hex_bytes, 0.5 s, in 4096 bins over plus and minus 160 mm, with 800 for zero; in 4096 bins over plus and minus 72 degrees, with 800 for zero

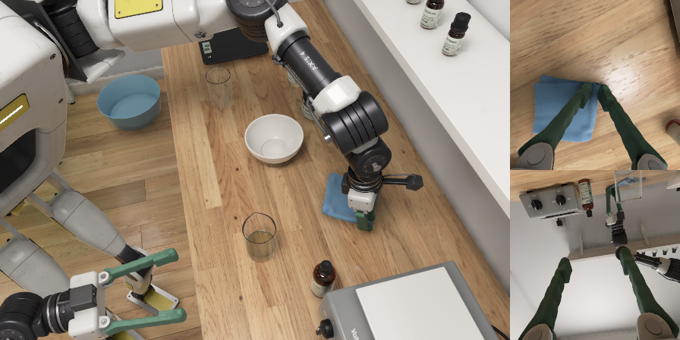R -178 637 241, 97 2 24, -24 0 97, 90. L 202 809 446, 17 99 -3, -37 3 -93, 13. Camera 828, -5 80 60, 100 6 0

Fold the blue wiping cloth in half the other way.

8008008008008008004607F383B819800800800EED
